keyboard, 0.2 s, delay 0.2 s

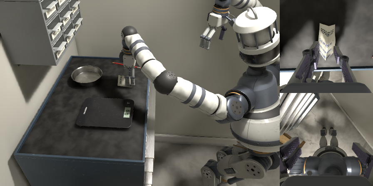R 342 500 968, 0 100 0, 75 0 66, 120. L -42 649 892, 0 100 0, 10 0 100, 37. Camera 685, 0 64 77, 100 0 0

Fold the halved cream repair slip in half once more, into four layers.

L> r1 x23
